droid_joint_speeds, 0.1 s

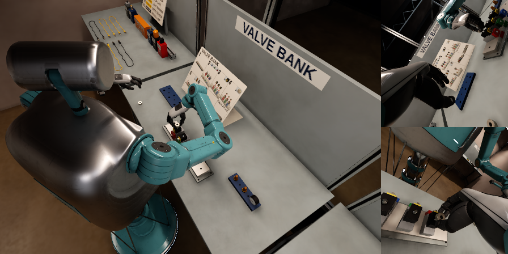R joints 57 21 -60 82 90 -90 -78, 405 -61 119, 0 0 -100, -64 77 -1, 17, tips 15 30 125, 24 62 126, 6 62 125. L joints 6 48 -7 111 80 -42 -53, 480 259 173, 50 -19 -84, -45 78 -44, 35, tips 15 -22 124, 24 -71 125, 7 -72 126. Torso joints 409. Base. Camera -153 -455 977, 53 30 -79, 50 -87 0

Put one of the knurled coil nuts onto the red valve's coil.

[-0.03, -0.01, -0.01, -0.04, -0.02, 0.03, -0.05, 0.98, 0.000, 0.000, 0.000, 0.000, 0.000, 0.000, 0.000, 0.000, 0.000, 0.00, 0.00, 0.00, 0.00, 0.00, 0.00, 0.00, 0.64, 0.000, 0.000, 0.000, 0.000, 0.000, 0.000, 0.000, 0.000, 0.000, 0.000, 0.000, 0.000, 0.00]
